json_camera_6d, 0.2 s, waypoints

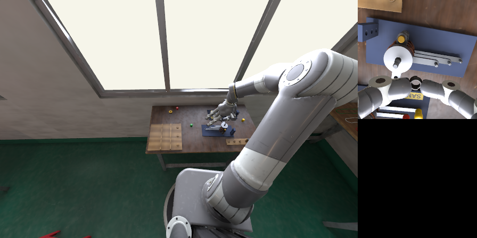R 312 10 868, 0 59 81, -100 7 -5, 10, tips 0 -20 158, 30 106 172, 0 14 160, -30 100 174. Base. Camera 1596, 0 -59 -81
{"arm": {"position": [0.312, 0.010, 0.868], "rotation": [0.085, 0.804, -0.589, -0.996, 0.069, -0.050], "gripper": 0.010, "thumb": [0.000, -0.020, 0.158], "index": [0.030, 0.106, 0.172], "middle": [0.000, 0.014, 0.160], "ring": [-0.030, 0.100, 0.174]}, "base": [0.000, 0.000, 0.000]}

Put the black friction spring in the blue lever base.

{"arm": {"position": [0.329, 0.016, 0.869], "rotation": [0.087, 0.803, -0.590, -0.996, 0.072, -0.049], "gripper": 0.000, "thumb": [0.000, -0.017, 0.156], "index": [0.030, 0.111, 0.168], "middle": [0.000, 0.010, 0.158], "ring": [-0.030, 0.100, 0.174]}, "base": [0.000, 0.000, 0.000]}
